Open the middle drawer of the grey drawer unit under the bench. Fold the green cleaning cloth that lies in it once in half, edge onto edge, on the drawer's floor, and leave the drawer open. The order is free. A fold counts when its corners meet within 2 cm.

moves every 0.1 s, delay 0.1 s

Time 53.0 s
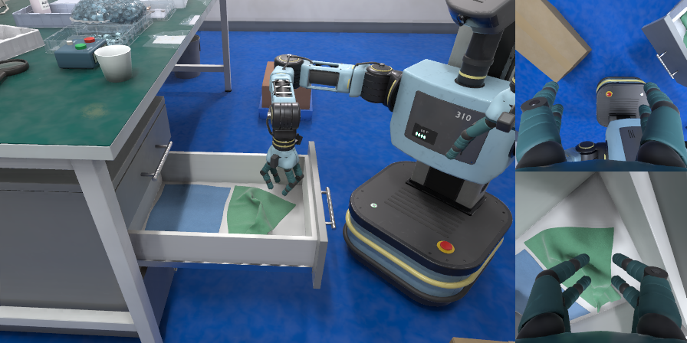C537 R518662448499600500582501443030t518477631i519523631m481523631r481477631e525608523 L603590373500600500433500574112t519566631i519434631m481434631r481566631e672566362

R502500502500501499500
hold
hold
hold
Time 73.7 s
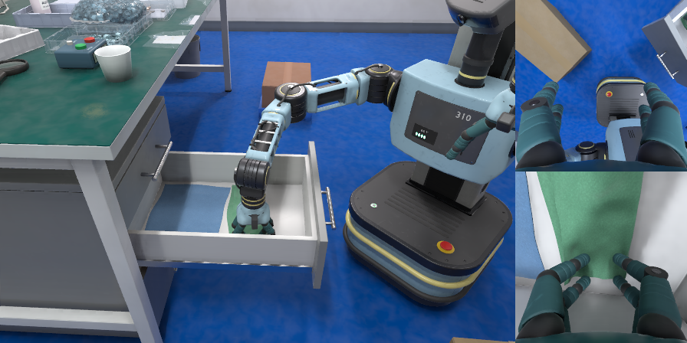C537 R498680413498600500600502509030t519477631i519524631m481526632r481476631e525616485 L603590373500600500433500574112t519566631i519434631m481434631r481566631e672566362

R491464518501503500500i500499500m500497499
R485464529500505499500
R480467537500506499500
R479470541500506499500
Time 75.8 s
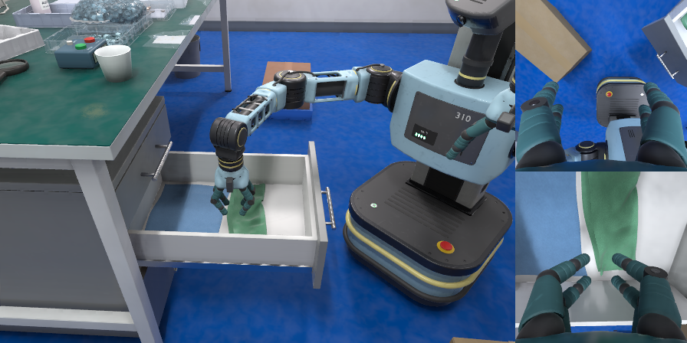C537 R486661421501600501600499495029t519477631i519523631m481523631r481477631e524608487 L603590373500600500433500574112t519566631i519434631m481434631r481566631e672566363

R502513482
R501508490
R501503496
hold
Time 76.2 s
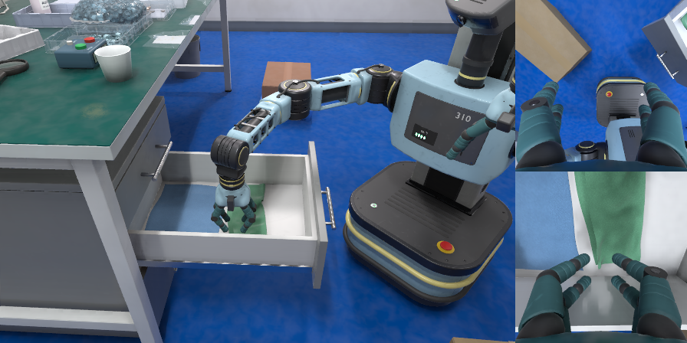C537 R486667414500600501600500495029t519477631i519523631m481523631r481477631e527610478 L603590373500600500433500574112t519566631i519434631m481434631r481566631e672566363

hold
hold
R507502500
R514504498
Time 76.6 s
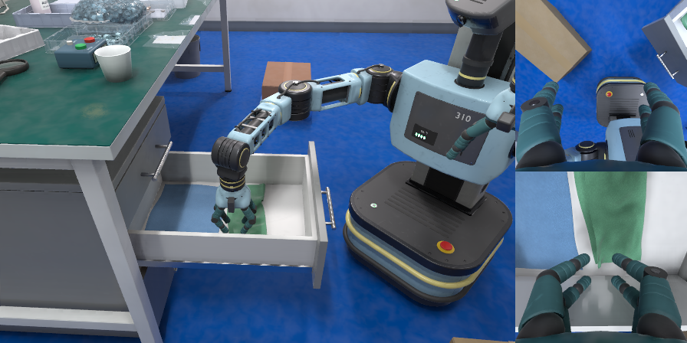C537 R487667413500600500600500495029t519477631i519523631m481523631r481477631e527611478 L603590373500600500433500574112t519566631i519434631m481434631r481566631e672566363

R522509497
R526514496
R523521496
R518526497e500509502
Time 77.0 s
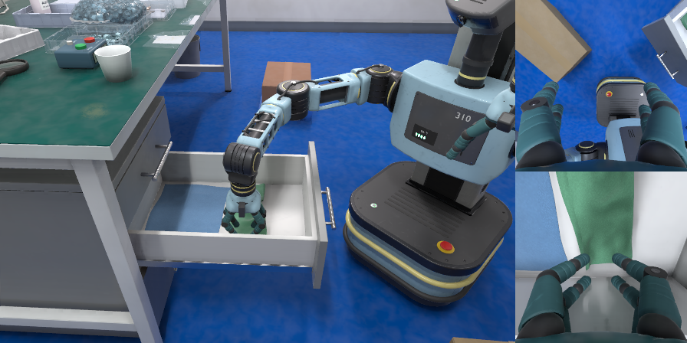C537 R494671412499600500600501495029t519477631i519523631m481523631r481477631e526612481 L603590373500600500433500574112t519566631i519434631m481434631r481566631e672566363

R510527498
R504526499
R498519500499500500500
R494512501
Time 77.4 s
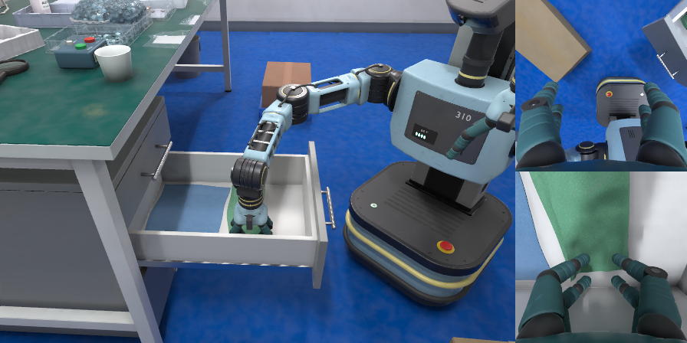C537 R497680411500600501600500494029t519477631i519523631m481523631r481477631e526615481 L603590373500600500433500574112t519566631i519434631m481434631r481566631e672566362

R491505501
R488502501
R487500501
R486500501
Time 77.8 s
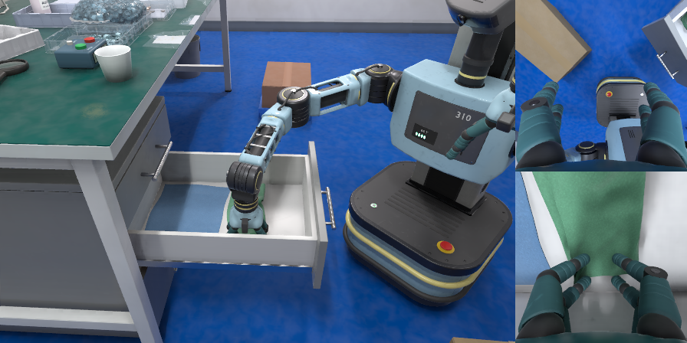C537 R494682411500600500600500495029t519477631i519523631m481523631r481477631e527617480 L603590373500600500433500574112t519566631i519434631m481434631r481566631e672566362

R489499501
R492499500
hold
hold
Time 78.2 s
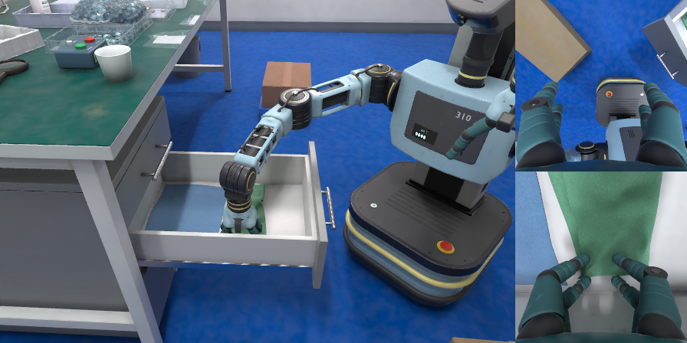C537 R490682412500600500600500495029t519477631i519523631m481523631r481477631e528617477 L603590373500600500433500574112t519566631i519434631m481434631r481566631e672566362

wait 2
R500500501
R500501501
R500502501
hold
R501501500
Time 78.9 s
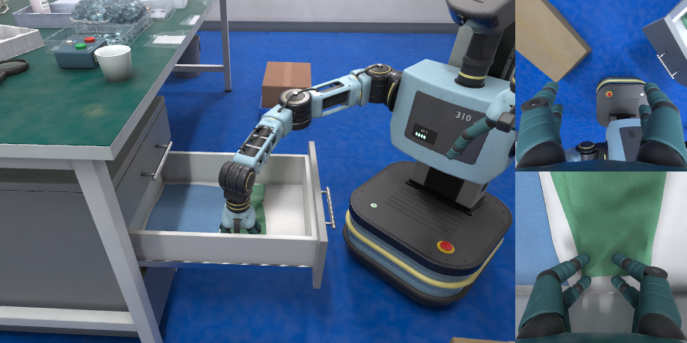C537 R489683412500600500600500495029t519477631i519523631m481523631r481477631e528617477 L603590373500600500433500574112t519566631i519434631m481434631r481566631e672566362

hold
hold
R500491501t500499500
R500480501
R498467503
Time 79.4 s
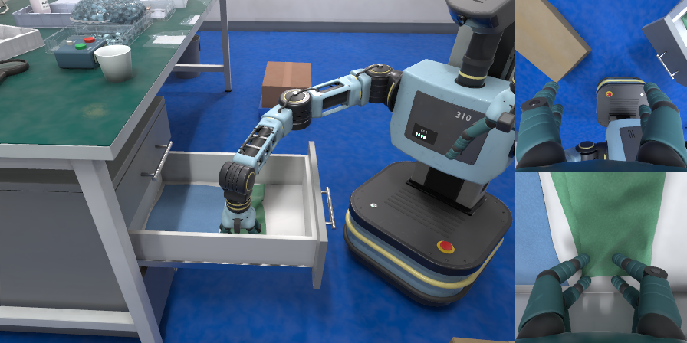C537 R489682412500600500600500495029t519477631i519523631m481523631r481477631e528617477 L603590373500600500433500574112t519566631i519434631m481434631r481566631e672566362

R497459505
R495461507
R496467506
R497478505
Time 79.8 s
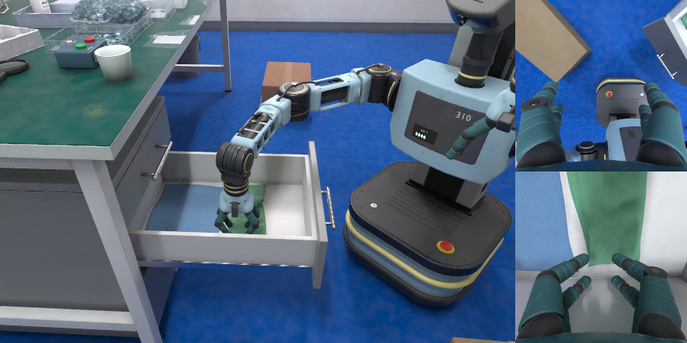C537 R488669413499600500600501495030t519476631i519523631m481523631r481477631e527612480 L603590373500600500433500574112t519566631i519434631m481434631r481566631e672566362

R498487503
hold
hold
hold
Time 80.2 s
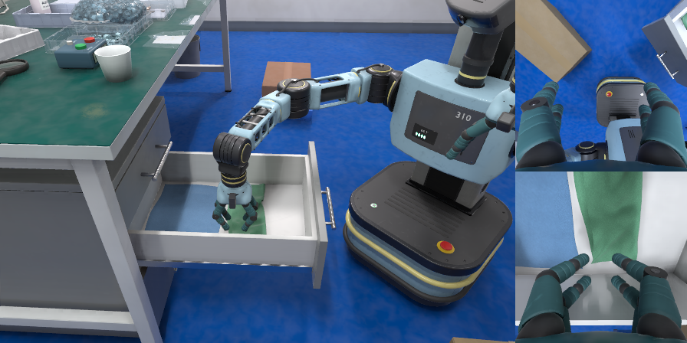C537 R487665414500600500600500495030t519476631i519523631m481523631r481477631e526610480 L603590373500600500433500574112t519566631i519434631m481434631r481566631e672566362

hold
R501490503t500488500i500513500m500512500r500488500
R502480506t500476500i500525500m500524500r500476500
R503466511t500478500i500523500m500523500r500477500
R504458515501499499500e497479512
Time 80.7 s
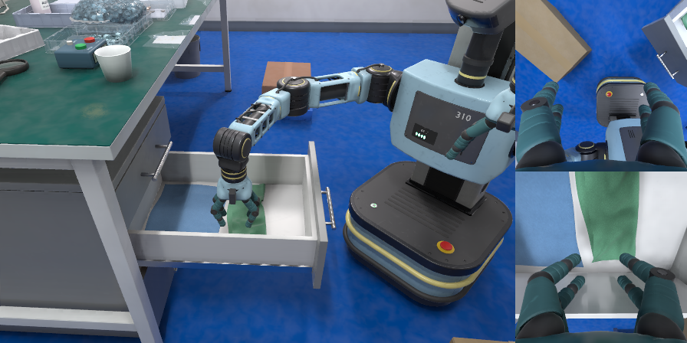C537 R488661415499600500600500495061t518460632i519538632m481537631r481463632e526609481 L603590373500600500433500574112t519566631i519434631m481434631r481566631e672566362

R505452521e497478520
R506452527
R507456536
R507461542
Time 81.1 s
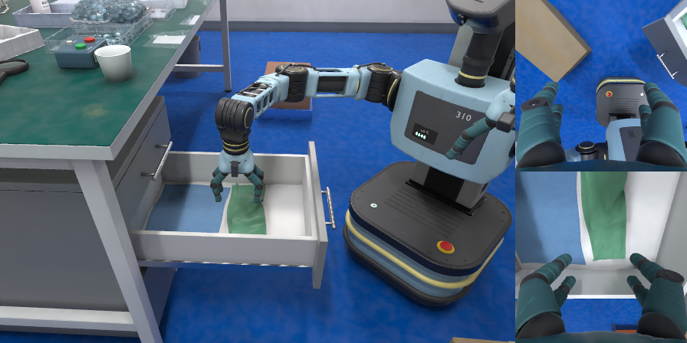C537 R489645422500600500600500495079t518452631i519547631m481548631r481453631e525602488 L603590373500600500433500574112t519566631i519434631m481434631r481566631e672566362

R508467548
R509472551
R509475553
R509476554
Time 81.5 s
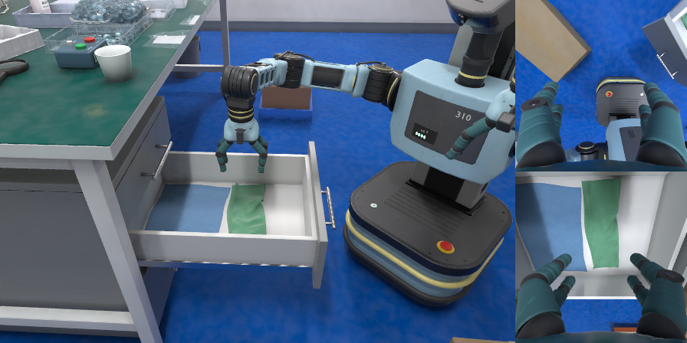C537 R492634438499600500600501495079t518452631i519548631m481548631r481452631e523599503 L603590373500600500433500574112t519566631i519434631m481434631r481566631e672566362

R509477552
R508478549
R507482541
R506486532
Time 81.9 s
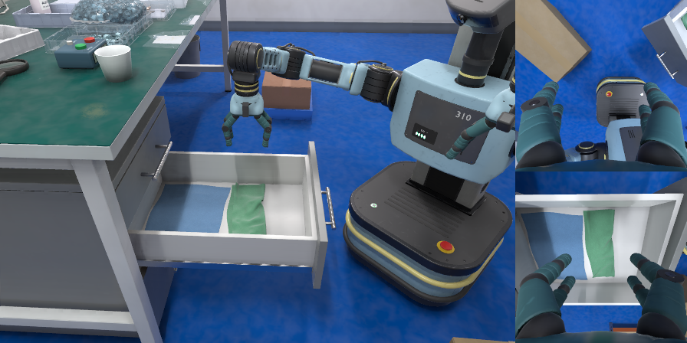C537 R495626456500600500600500495079t518452631i519548631m481548631r481452631e525599519 L603590373500600500433500574112t519566631i519434631m481434631r481566631e672566362

R504490521
R502494512
R501497506
hold
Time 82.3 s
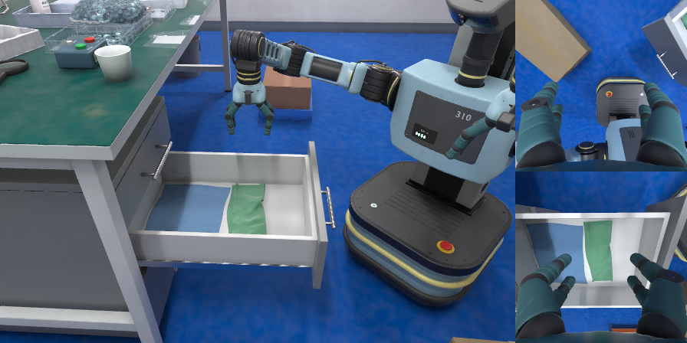C537 R496623463500600500600500495079t518452631i519548631m481548631r481452631e527599525 L603590373500600500433500574112t519566631i519434631m481434631r481566631e672566362

hold
R501500500
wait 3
R501506500499504500500e501499503
R500513500499508500500
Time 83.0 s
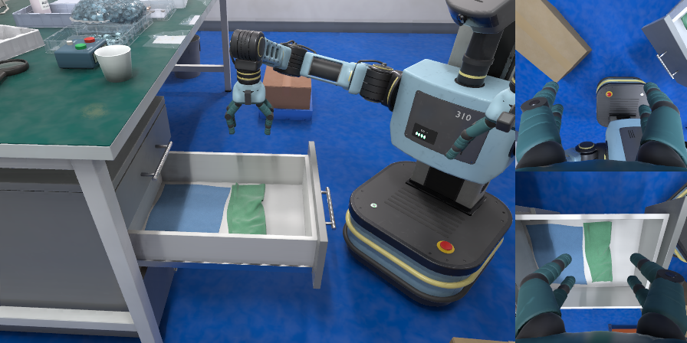C537 R496623463501600501600500495079t518452631i519548631m481548631r481452631e527599525 L603590373500600500433500574112t519566631i519434631m481434631r481566631e672566362

R499522500499513500500
R499529499499516500500
R499534499499519500500
R499537499498521500500
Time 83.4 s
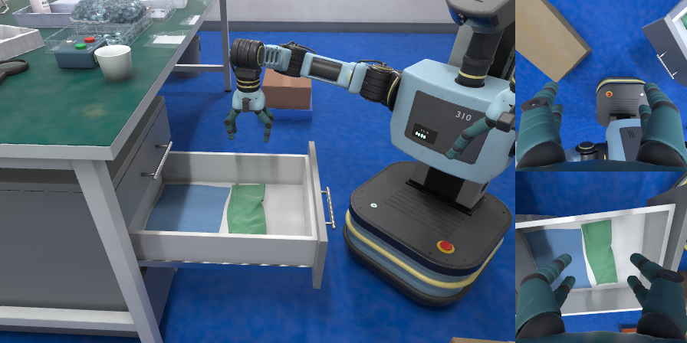C537 R496630463501600500598499482079t518452631i519548631m481548631r481452631e527601527 L603590373500600500433500574112t519566631i519434631m481434631r481566631e672566362

R499538499498522500500
R499539499498522501500
R499538499498521501500
R499538499498521500500
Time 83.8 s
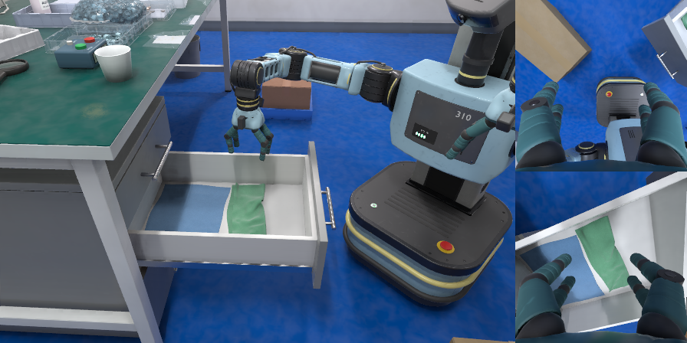C537 R495643462500600498591499458079t518452631i519548631m481548631r481452631e528605530 L603590373500600500433500574112t519566631i519434631m481434631r481566631e672566362

R499538499498521500500
R499539499498522500500
R499539499498522500500
R499539499498522500500
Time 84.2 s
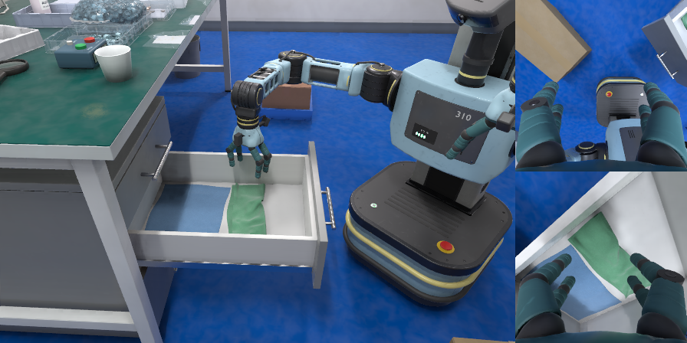C537 R494657462499600496577498436079t518452631i519548631m481548631r481452631e529608532 L603590373500600500433500574112t519566631i519434631m481434631r481566631e672566362

R499539499499521500500e500506501
R499538499499520501500e500506500
R498536500499514501500e499505498
R498533501
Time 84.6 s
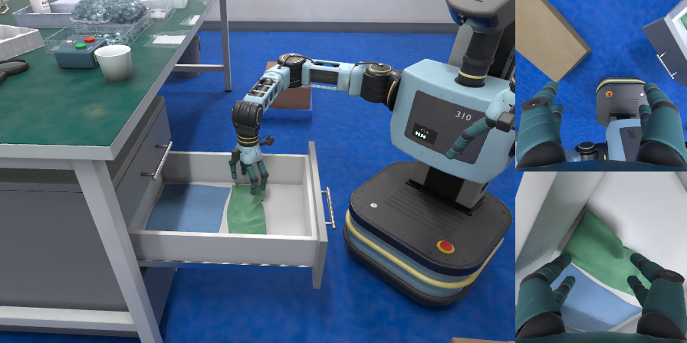C537 R494671461498600495558497419079t518452631i519548631m481548631r481452631e529611532 L603590373500600500433500574112t519566631i519434631m481434631r481566631e672566362

R495525502
R493517502
R490508501
R489503501
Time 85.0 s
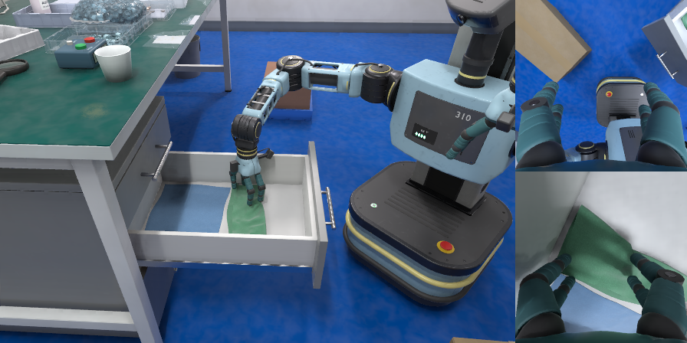C537 R492681462498600495553497415079t518452631i519548631m481548631r481452631e528613531 L603590373500600500433500574112t519566631i519434631m481434631r481566631e672566362

R488501501
R488500501
R489500501
R491499500
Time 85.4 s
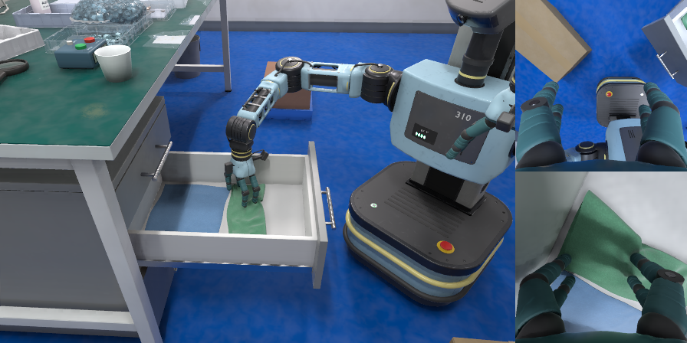C537 R488682462498600495553497415079t518452631i519548631m481548631r481452631e528613530 L603590373500600500433500574112t519566631i519434631m481434631r481566631e672566362

R494499500
hold
hold
hold
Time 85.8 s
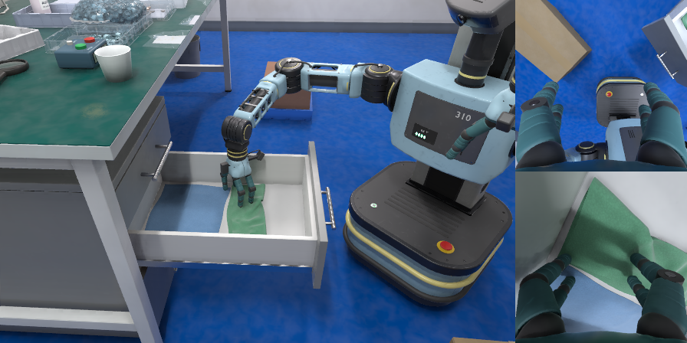C537 R485682462498600495553497415079t518452631i519548631m481548631r481452631e527613529 L603590373500600500433500574112t519566631i519434631m481434631r481566631e672566362

hold
R501500500
R501501500
R501502500
hold
R500501500
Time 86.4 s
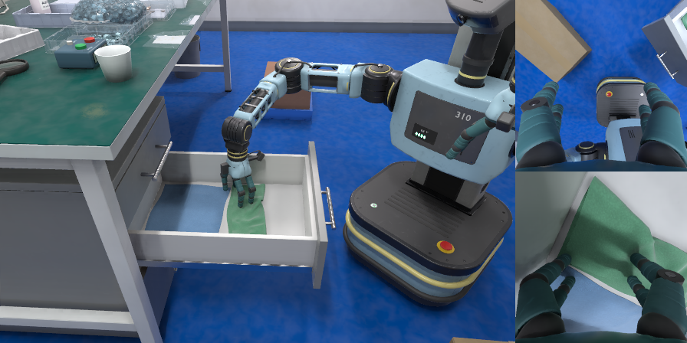C537 R485682462497600495553497415079t518452631i519548631m481548631r481452631e527613529 L603590373500600500433500574112t519566631i519434631m481434631r481566631e672566362

hold
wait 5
R500489500
R501478500
R502464499
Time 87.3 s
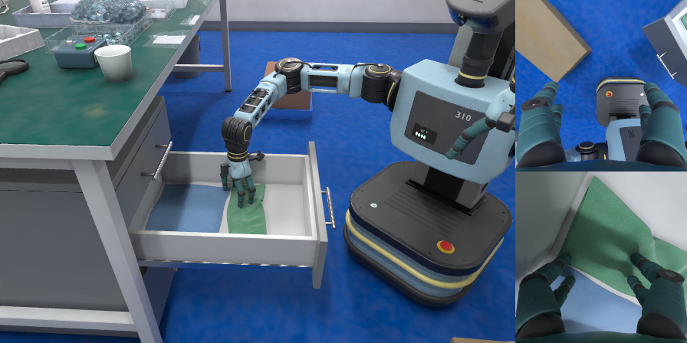C537 R485682462497600495553497415079t518452631i519548631m481548631r481452631e527613528 L603590373500600500433500574112t519566631i519434631m481434631r481566631e672566362

R505454499499500499500
R509446498
R514443499
R517442499
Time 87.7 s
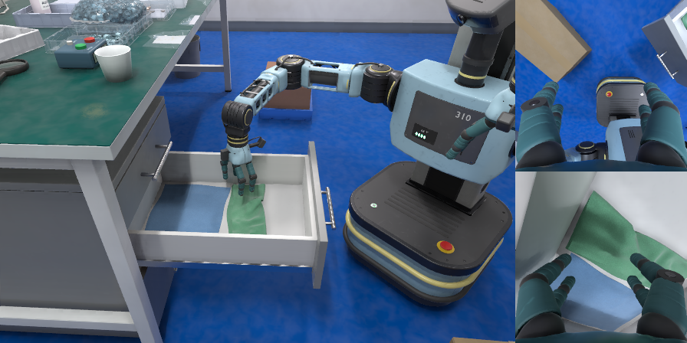C537 R487668462498600494553496415079t518452631i519548631m481548631r481452631e528610530 L603590373500600500433500574112t519566631i519434631m481434631r481566631e672566362

R519442498
R519442498
R519442498e499484495
R519444498
